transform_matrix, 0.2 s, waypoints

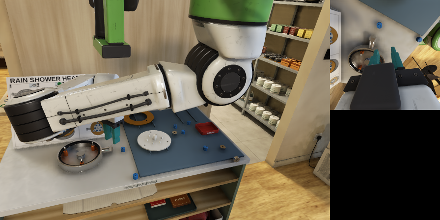R 699 143 954, -3 -2 -100, -87 -49 4, 34. Base. Camera -5 287 1463, 78 -41 -47, -43 -90 7
matrix: 0.486 -0.873 -0.034 0.699 -0.874 -0.486 -0.017 0.143 -0.001 0.038 -0.999 0.954; gripper: 0.034
base: 0.000 0.000 0.000

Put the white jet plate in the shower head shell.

matrix: 0.486 -0.874 -0.021 0.709 -0.874 -0.486 -0.012 0.089 0.000 0.024 -1.000 0.954
